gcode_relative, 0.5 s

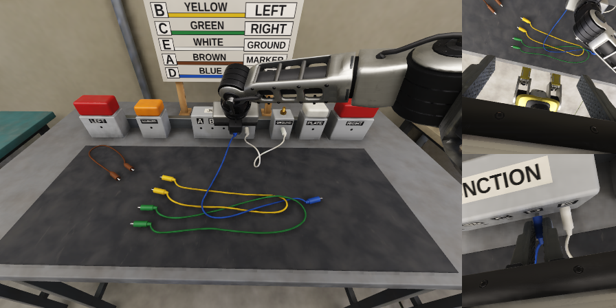R 588 -12 54, 49 -1 -87, -1 -100 0, 12. L 429 106 431, 0 0 -100, 0 -100 0, 110. Base. Head 0 43. Camera 122 0 387, 73 0 -68, 0 -100 0

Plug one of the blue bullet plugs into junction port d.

T1 G91 G1 X4.7 Y-1.2 Z0.1 A0.0 B0.0 C0.0 S0.0
